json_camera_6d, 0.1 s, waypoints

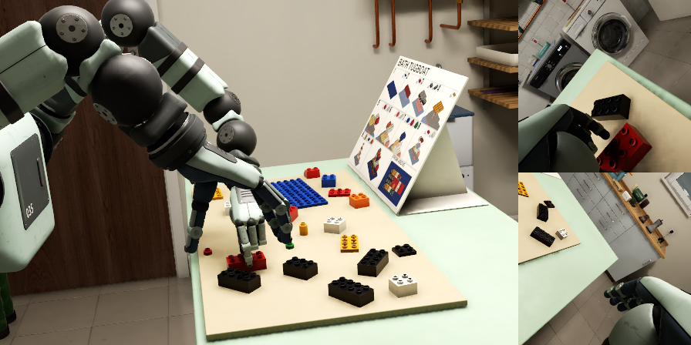R -25 71 784, 8 96 27, 97 -14 20, 81, tips 13 -10 103, 18 89 104, 3 89 105, -11 90 102. L -21 138 1202, 8 96 27, -17 -25 95, 28, tips 13 -11 104, 13 -67 105, 5 -37 62, -8 -34 56. Base. Camera 490, -8 -96 -27
{"right": {"position": [-0.025, 0.071, 0.784], "rotation": [-0.229, -0.245, 0.942, 0.970, -0.138, 0.200], "gripper": 0.081, "thumb": [0.013, -0.010, 0.103], "index": [0.018, 0.089, 0.104], "middle": [0.003, 0.089, 0.105], "ring": [-0.011, 0.090, 0.102]}, "left": {"position": [-0.021, 0.138, 1.202], "rotation": [-0.982, 0.120, -0.146, -0.172, -0.249, 0.953], "gripper": 0.028, "thumb": [0.013, -0.011, 0.104], "index": [0.013, -0.067, 0.105], "middle": [0.005, -0.037, 0.062], "ring": [-0.008, -0.034, 0.056]}, "base": [0.000, 0.000, 0.000]}

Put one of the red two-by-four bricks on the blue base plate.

{"right": {"position": [-0.026, 0.070, 0.784], "rotation": [-0.224, -0.247, 0.943, 0.971, -0.140, 0.194], "gripper": 0.081, "thumb": [0.013, -0.010, 0.103], "index": [0.018, 0.089, 0.104], "middle": [0.003, 0.089, 0.105], "ring": [-0.011, 0.090, 0.102]}, "left": {"position": [-0.021, 0.148, 1.205], "rotation": [-0.981, 0.125, -0.147, -0.174, -0.245, 0.954], "gripper": 0.029, "thumb": [0.013, -0.011, 0.104], "index": [0.013, -0.067, 0.105], "middle": [0.005, -0.037, 0.063], "ring": [-0.008, -0.034, 0.056]}, "base": [0.000, 0.000, 0.000]}
